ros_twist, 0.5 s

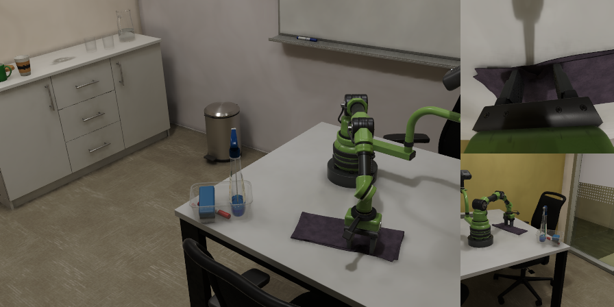R 352 240 16, 0 0 -100, 30 -95 0, 54. Camera 1471 820 960, -64 -62 -46, -67 74 -6

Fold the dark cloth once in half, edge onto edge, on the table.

twist: {linear: {x: -0.003, y: 0.014, z: 0.000}, angular: {x: 0.00, y: 0.00, z: 0.00}}
gripper: {position: 0.076}
